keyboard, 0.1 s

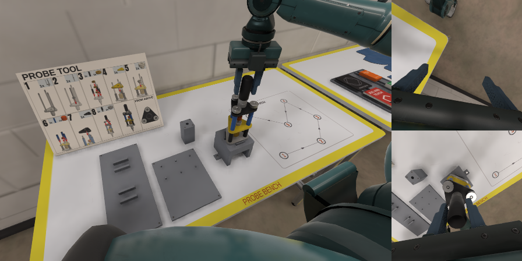R 136 279 430, 0 100 0, 100 0 0, 36. L -433 390 -14, 0 100 0, -74 0 -68, 110. Base. Head -26 46. Camera 1357, 0 72 70, 100 0 0

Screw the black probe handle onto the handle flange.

R> r1 q8
